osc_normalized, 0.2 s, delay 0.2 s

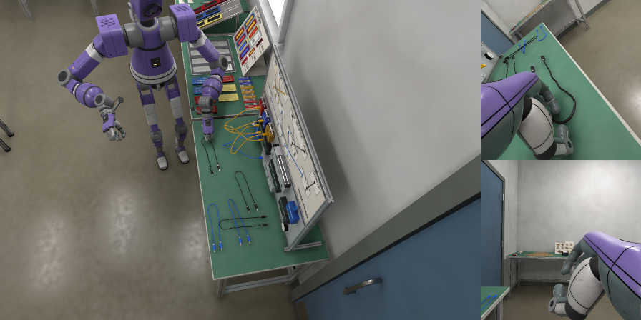R 521 -285 308, 71 33 -62, 70 -44 57, 9, tips 18 30 106, 18 64 108, 6 44 74, -10 40 66. L 438 162 1, 6 -1 -100, -98 21 -6, 11, tips 17 -29 107, 18 -65 108, 7 -44 74, -10 -41 66. Base. Camera 1486 -201 1576, -45 27 -85, 39 92 8

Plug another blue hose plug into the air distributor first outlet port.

[0.000, 0.000, 0.000, 0.000, 0.000, 0.000, 0.81, 0.000, 0.000, 0.000, 0.000, 0.000, 0.000, 0.000, 0.000, 0.000, 0.000, 0.000, 0.000, 0.030, 0.002, 0.218, -0.006, -0.026, 0.008, 0.78, 0.000, 0.000, 0.000, 0.000, 0.000, 0.000, 0.000, 0.000, 0.000, 0.000, 0.000, 0.000, 0.000, 0.000, 0.000]
